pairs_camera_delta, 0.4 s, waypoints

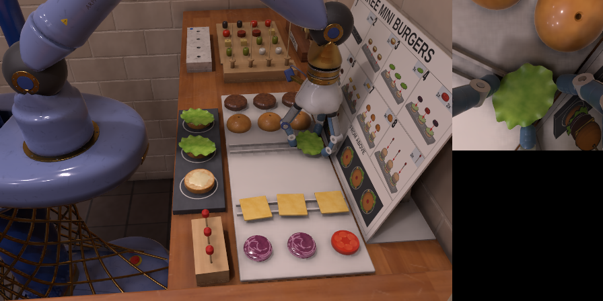R 183 -23 808, 2 76 65, 100 -5 3, 64, tips 0 -39 147, 35 21 147, -35 20 147. Base. Camera 1435, -2 -76 -65

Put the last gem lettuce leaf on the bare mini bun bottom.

position x=+0 y=-19 z=-16 grip=-15 thumb thumb_x=+0 thumb_y=+2 thumb_z=-1 index index_x=-3 index_y=-2 index_z=-1 middle middle_x=+2 middle_y=-2 middle_z=+0 | base forward=+0 left=+0 turn_left=+0.0
